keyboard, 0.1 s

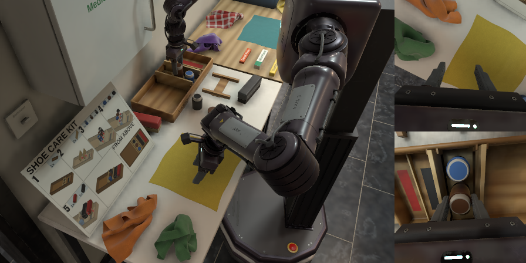R -85 944 1229, 0 100 0, -41 0 -91, 43. L 0 887 634, -34 94 0, 2 0 100, 59. Base. Camera 1781, 0 74 67, 100 0 0

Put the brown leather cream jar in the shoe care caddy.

R> f1 x4
